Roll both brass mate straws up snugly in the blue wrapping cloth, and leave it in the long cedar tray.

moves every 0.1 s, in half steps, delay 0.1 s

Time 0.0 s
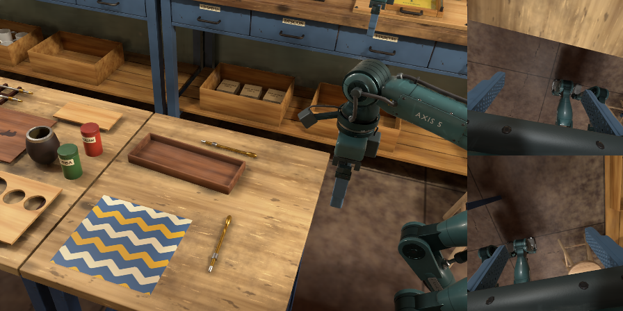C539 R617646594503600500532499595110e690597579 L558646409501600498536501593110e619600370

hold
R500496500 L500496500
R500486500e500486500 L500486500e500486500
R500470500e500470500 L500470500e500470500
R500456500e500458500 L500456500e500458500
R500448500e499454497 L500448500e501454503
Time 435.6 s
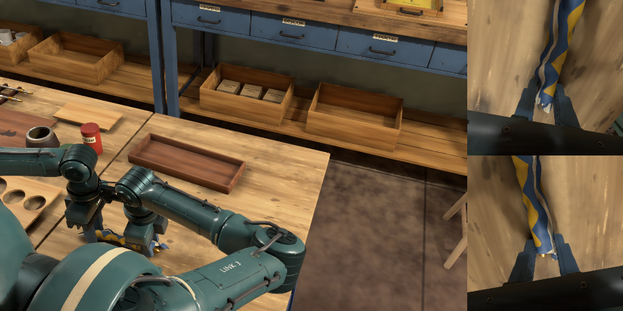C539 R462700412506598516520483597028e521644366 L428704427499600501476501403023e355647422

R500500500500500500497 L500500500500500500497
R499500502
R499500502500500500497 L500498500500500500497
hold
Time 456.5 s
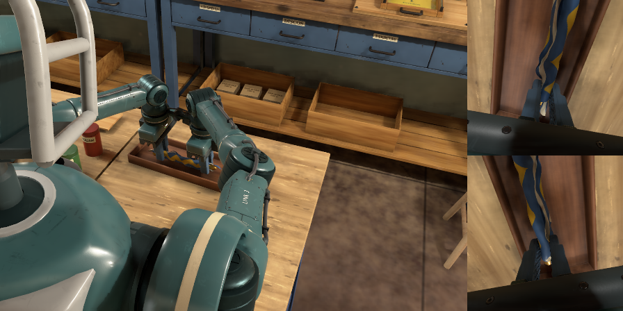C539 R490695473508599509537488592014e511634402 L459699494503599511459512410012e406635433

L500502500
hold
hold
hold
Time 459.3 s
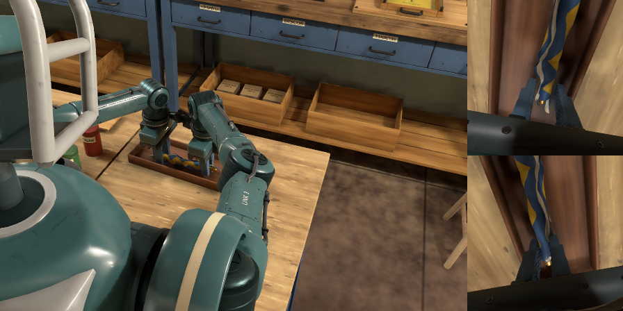C539 R490696473506599510538489592014e510634402 L459701494503599512458512410027e407636433

R504500509503500499500 L503496507503500499500
R504500509503500499500 L503496507503500499500
R505500508504500498500 L503496507503500499500
R503500507 L501498506503500499500
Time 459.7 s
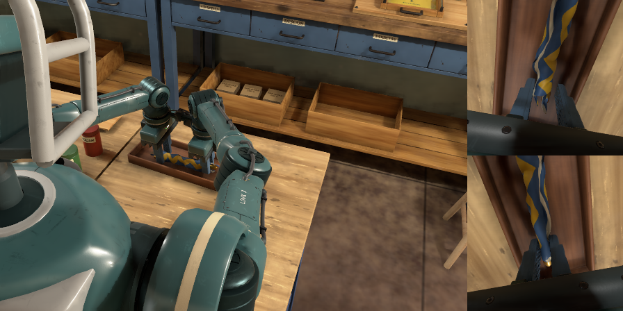C539 R491696475507599511538487592014e509634403 L460700496504599513458513410030e409635433

R503500507503500499500 L502498504504500498500
R503500507503500499500 L502498504504500498505
R503502507504500498500 L501498506
R501502506504500498506 L502498504503500499500
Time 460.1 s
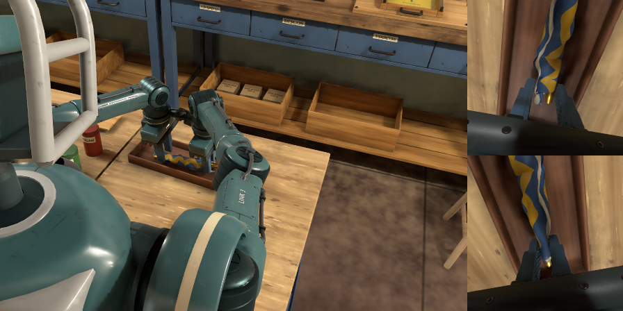C539 R491696476508599513537485591014e508633403 L460700497505599515458516411032e408635433

R501502503
R502500504503502499511 L499500502503500499500
hold
R502500501502500501506
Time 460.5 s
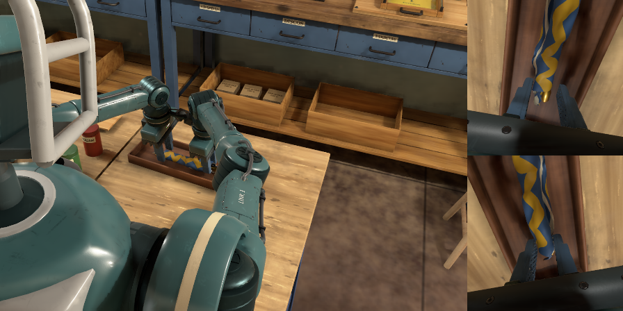C539 R491697477509598515538482591028e508634403 L460699497505598517458517411035e407635433

L502500501501500498500
R500500500501500498500
hold
hold
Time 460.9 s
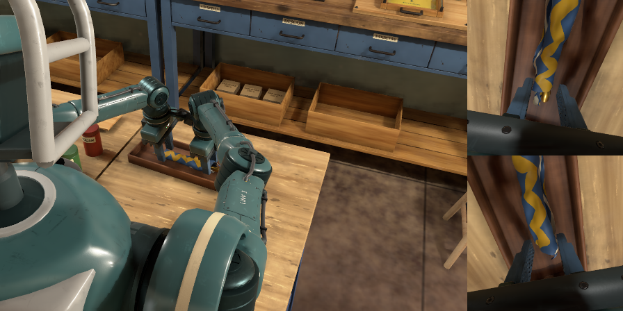C539 R492697477509598516538481591034e509634402 L460699498506598518458518411035e407635433

hold
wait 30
R500492500500500500504 L498492499
R499484497 L497484498502500501505
R499480497 L497480498
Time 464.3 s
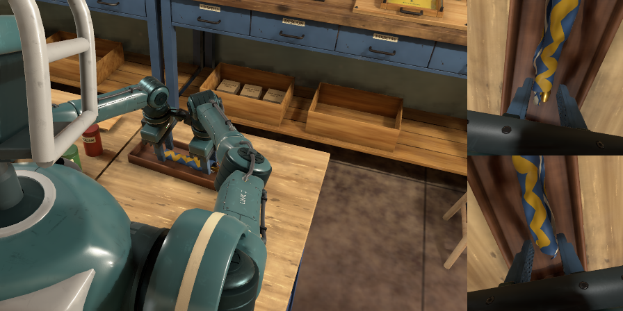C539 R492696477510598516538481591035e509634402 L460699497506598518458518411035e406635433

R500482496 L497482498
R501482498 L498480499
R502482497 L497478501
R502480497 L494478501
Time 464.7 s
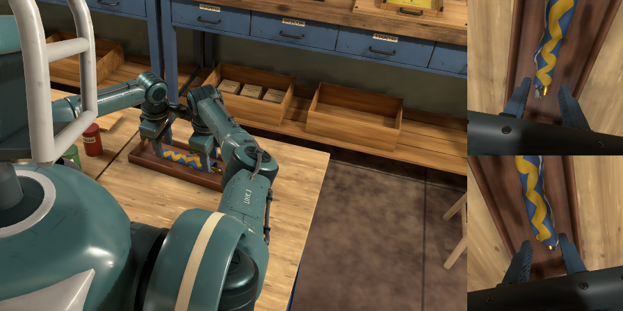C539 R492692477510598517538481591038e512633402 L460695497506598518458519411040e404634434

R507480497497498501500 L492478502497500501500
R512478496 L491478504497500501503
R516476494497500501500 L489478507497500501500
R519476493496502502500 L483478508497500501497
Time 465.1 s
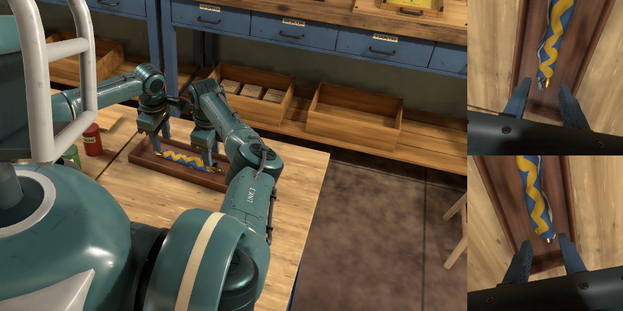C539 R493688476510598515537482591038e515631402 L458690498505598517458518411043e402632435

R520478491 L479476510496500502500
R524478492496500502500 L475476513496500502500
R526476488496498502500 L475474513496500502500
R528474489494500501500 L470474514494500501500
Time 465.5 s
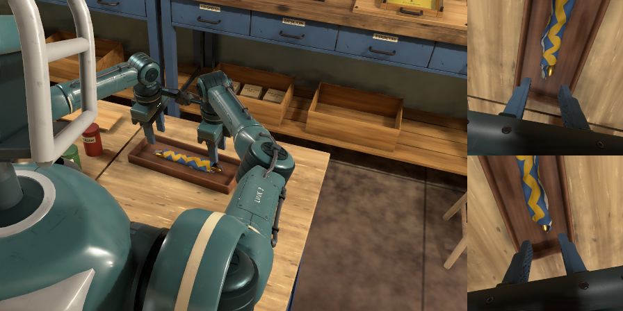C539 R497683474508599513538485591038e519629401 L454685500504599515458515411040e402629436

R525474490494500501500 L471476512493500503500
R518482495496500502500 L481486507496500502503
hold
L499500502500500500497
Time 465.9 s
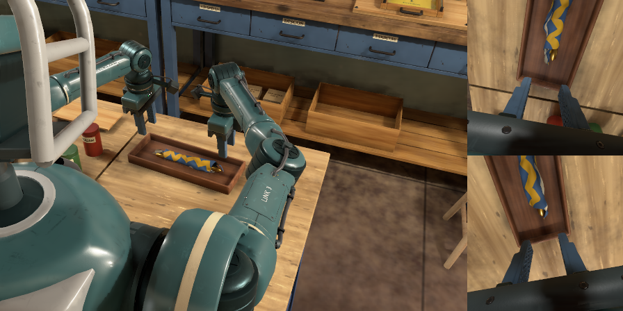C539 R502678472507599510538488592038e523627401 L449681502503599511458512410043e401626436

hold
L500500500500500500497
hold
L500500500
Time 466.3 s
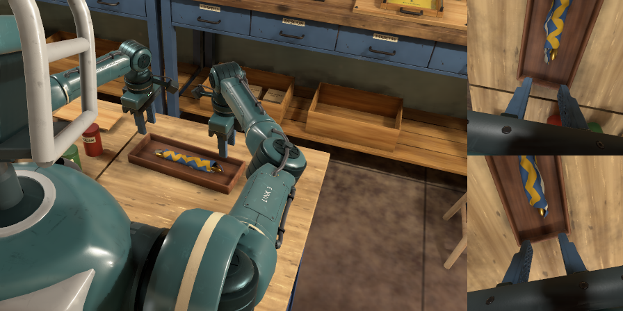C539 R502678472507599510538488592038e523627401 L449681502503599511458511410038e401626436

hold
hold
R500502500 L500502500
R500510500e502506501 L500510500e497508501
R500526500e502522501 L500526500e497524501
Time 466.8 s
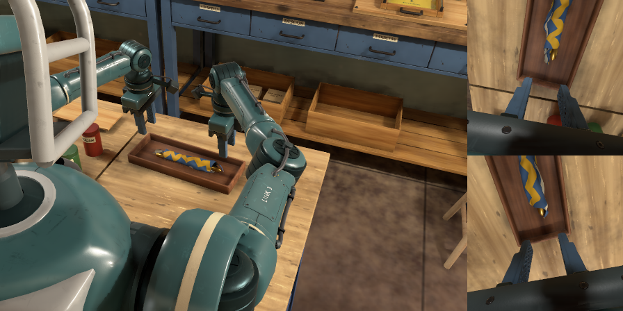C539 R502678472507599510538488592038e523627401 L449681502503599511458511410038e401626436

R500542500e500540500 L500542500e497540501
R500550500e500548500 L500550500e500548500
R500550500e500548500 L500550500e500548500
R500540500e500542500 L500542500e500544500
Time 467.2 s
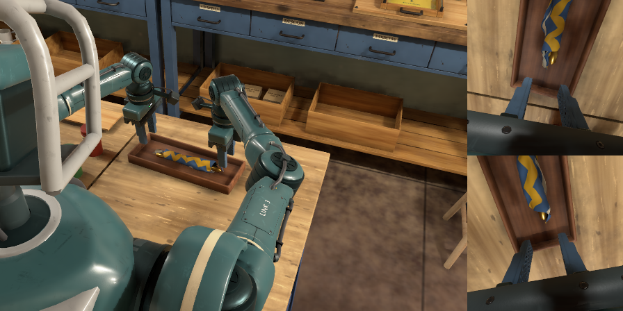C539 R502687472507599510538488592038e523634401 L449690502503599511458511410038e401633436

R500526500e500528500 L500526500e500528500
hold
hold
hold
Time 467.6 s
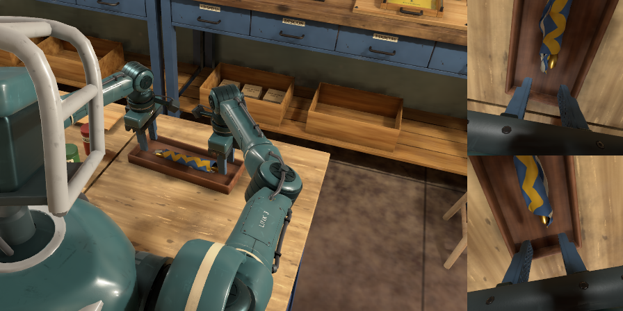C539 R502691472507599510538488592038e523640401 L449694502503599511458511410038e401639436

hold
hold
R500502500500500500497 L500502500500500500503
R500506500 L500506500500498500500
R499512502498502499500 L500510500500498500497
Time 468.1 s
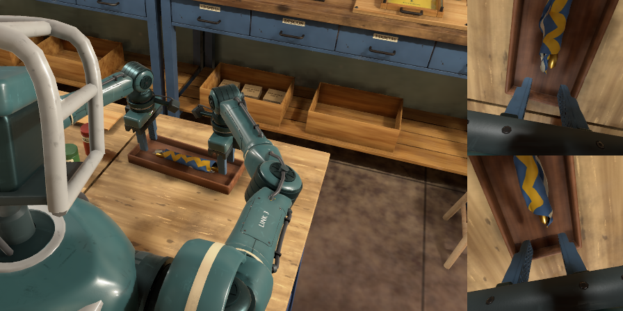C539 R502692472507599510538488592037e523640401 L449695502503599511458511410038e401639436

R499514502 L500512500500500500497
R498512503500500500497 L502512501500500500500
R502512504 L502512501500500500497
R501512506500500500497 L502512501
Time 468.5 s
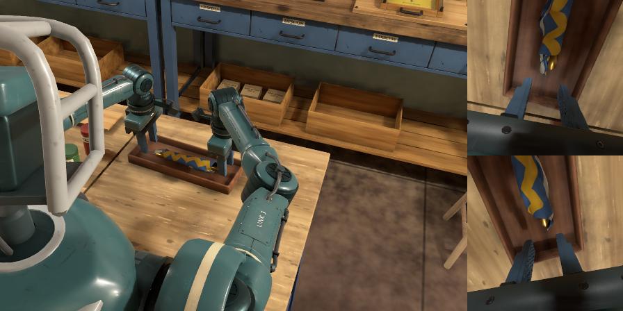C539 R502694473507599509538489592032e521641401 L449697502503599511458511410038e402640436

R500512504 L499512502500500500497
R500512504498500499497 L499510502
R501512503 L500510500497500501497
R501510503499500502497 L500512500
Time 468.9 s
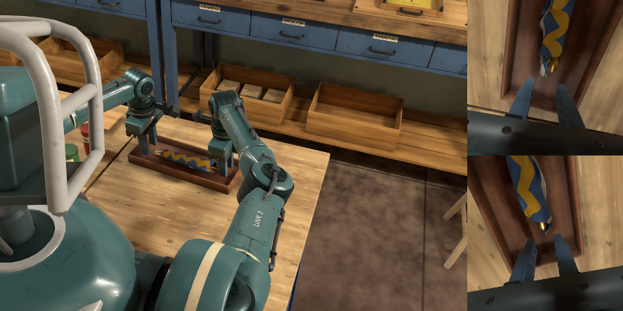C539 R502696474507599509538489592026e519642402 L449699502503599511458511410032e402641436

R501510503 L500512500500500500497
R498510503 L499512502500500500500
R496508502 L499508502500500500497
R500504500
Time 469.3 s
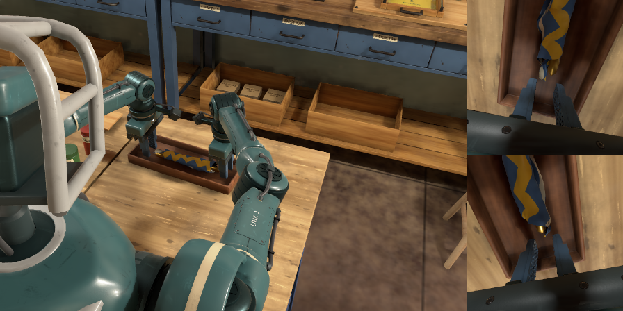C539 R502698474506599508538490592023e517642402 L449702502502599510458510410026e404642435

hold
R500500500500500500503
R500500500
hold
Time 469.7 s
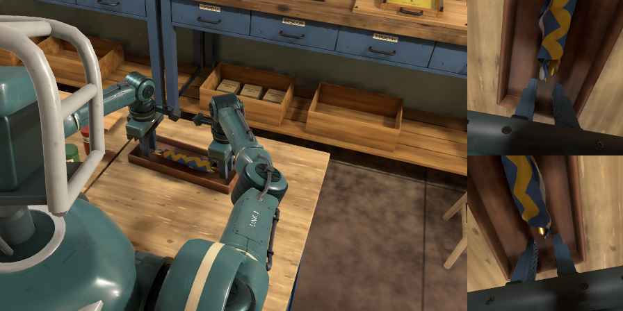C539 R502699474507599508538490592023e517642402 L449702503503599510458510410023e404642435

R500500500500500500497
R500500500500500500496
R499502502498500499500 L500502500499500502500
R498506503497500501500 L500506500497500501500
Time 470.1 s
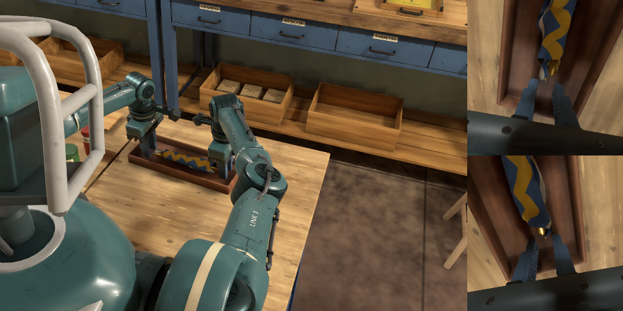C539 R502699474506599508538490592022e517642402 L449702503503599510458510410023e404642435

R495508504 L502506501497500501500
R495508504 L502506501497500501500
L502506501
R496506502499500502500 L500508500
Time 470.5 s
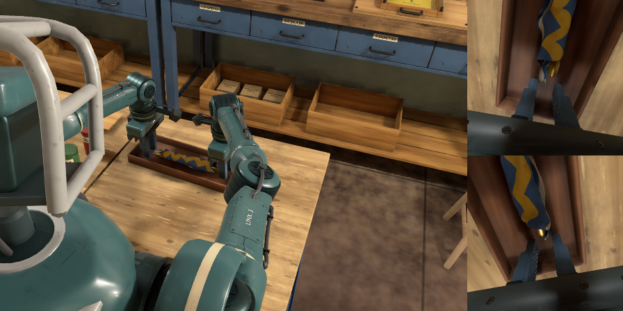C539 R502699475506600507538491592022e513642403 L449703503502600509458509410023e408641435

hold
R496504502500500500497 L500508500500500500497
R496504502500500500507 L500506500
L500506500500500500494
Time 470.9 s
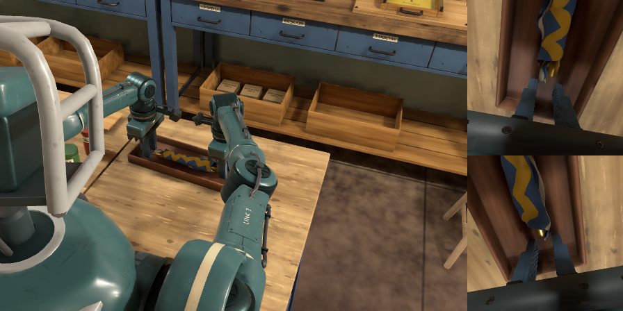C539 R502699475506600506538492592019e512641403 L449703503502600508458508410023e408641435

hold
hold
hold
R497504501500500500495
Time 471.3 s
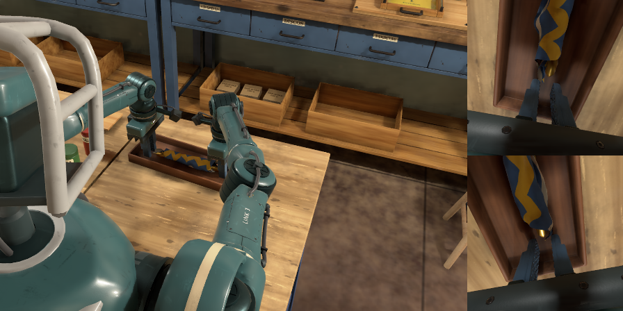C539 R502699475506600506538492592019e512641404 L449703503502600508458508410017e408641435

R497506501
hold
R499504502 L500506500500500500503
L500506500500500500495
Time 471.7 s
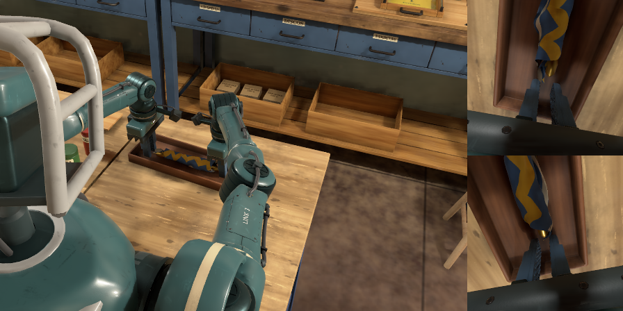C539 R502699475506600506538492592014e512641404 L449703503502600508458508410016e408641435

hold
R500504500502500501503
R500506500502500501503
R500506500500500500495 L502504501
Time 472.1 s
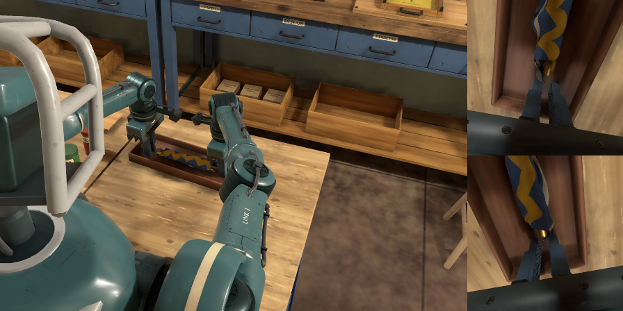C539 R501699475506600506538492592014e512641403 L449703503502600508458508410012e408641435

hold
hold
R500504500 L500506500500500500503
R500504500500500500497 L500506500500500500497
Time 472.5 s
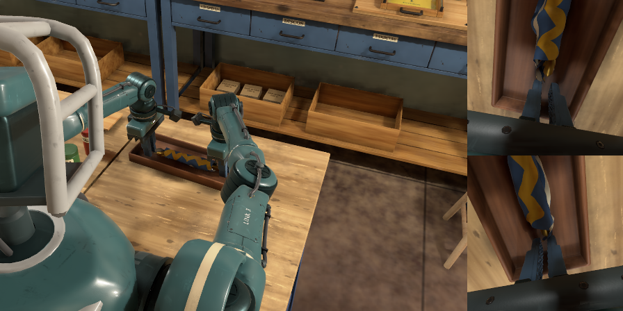C539 R501699475506600506538492592008e512641403 L449703503502600508458508410011e408641435

hold
R502504501500500500507
hold
R500506500 L500504500
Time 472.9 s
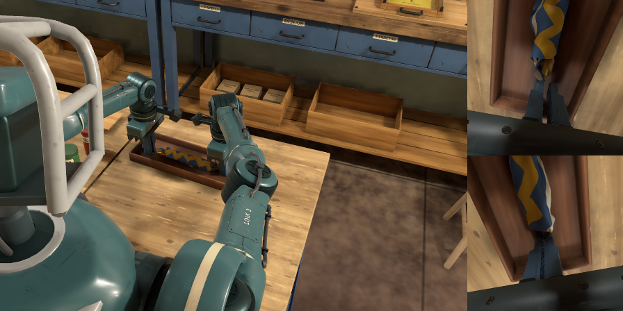C539 R501699475506600507538492592003e513641403 L449703503502600509458508410007e408641435

hold
hold
R500504500 L500506500500500500503
R500504500500500500497 L500506500500500500497
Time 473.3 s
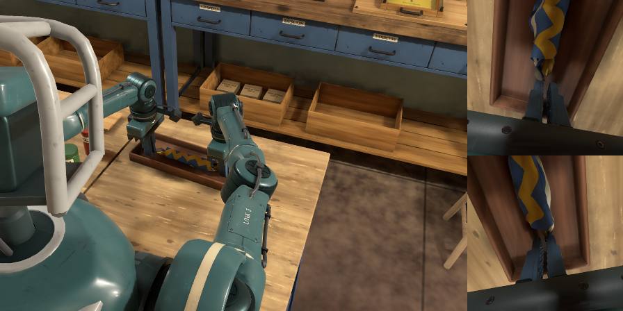C539 R502699475506600506538492592007e512641403 L449703503502600509458508410007e408641435

hold
R500504500500500500497
hold
hold
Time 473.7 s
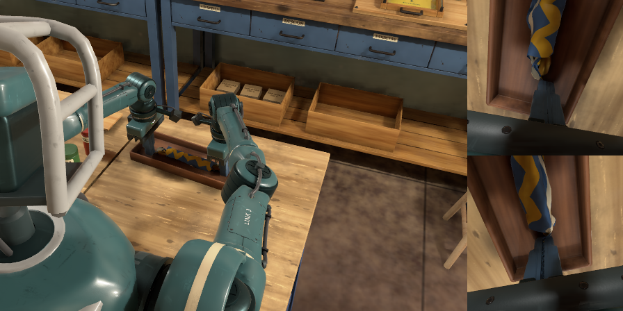C539 R501700475506600507537492592001e513642403 L449703502502600508458508410000e408641435

R500506500
L502504501
hold
R500504500
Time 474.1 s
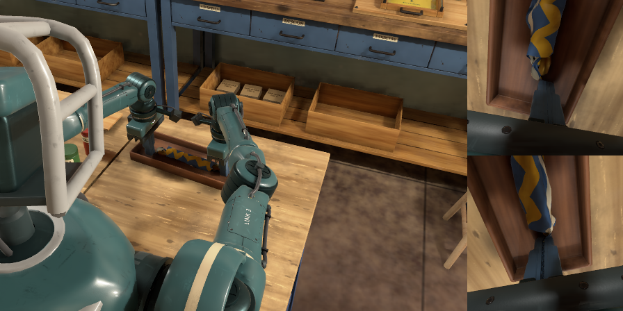C539 R501700475506600507537492592001e513642403 L449703502502600508458508410000e408641435

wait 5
R500504500500502500500 L499498502
R501502503503502499500 L499492502501498498500
R501500503 L499490502
R502500504503500499500 L499490502501500498510
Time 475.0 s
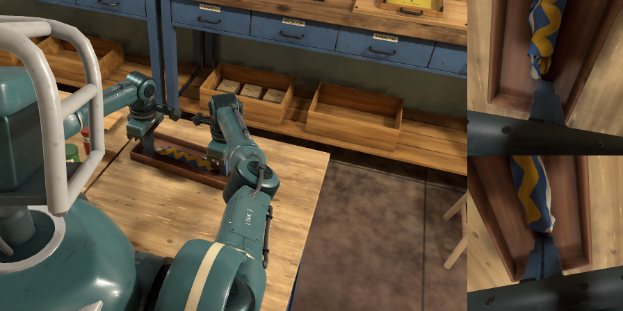C539 R501700475506600507538491592001e513642403 L449702503502600509459509409000e407641435

R502498504503500499500 L501492503503500499500
R502498504504500498500 L501494503503500499517
R501498503 L502496504503500499500
R502498504503500499500 L503496507504500498509
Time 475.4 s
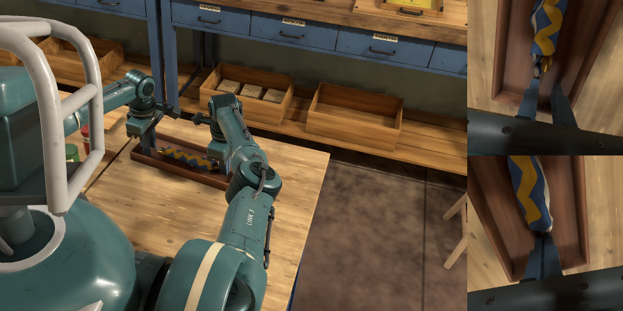C539 R502699476507599509538489592001e514642403 L449700503503599510458510410019e405641435

R502496504503500499500 L503498507
R501498503504500498500 L501498506503500499500
hold
R500500500
